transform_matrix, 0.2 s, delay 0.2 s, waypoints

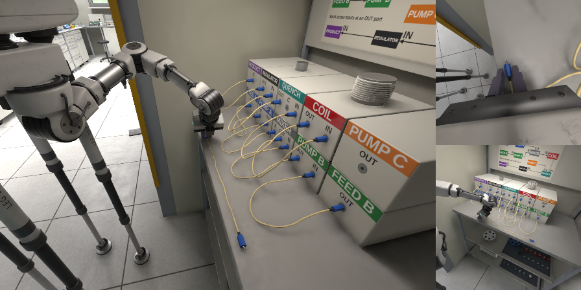R 554 323 20, -25 47 -85, 89 46 0, 19. Base. Camera 787 -355 454, -22 80 -56, 97 26 0
matrix: -0.389 0.888 -0.247 0.554 0.752 0.461 0.472 0.323 0.532 -0.002 -0.847 0.020; gripper: 0.019
base: 0.000 0.000 0.000

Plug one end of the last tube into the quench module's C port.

matrix: -0.393 0.888 -0.240 0.554 0.754 0.460 0.469 0.322 0.527 0.004 -0.850 0.017; gripper: 0.000
base: -0.001 0.000 0.000
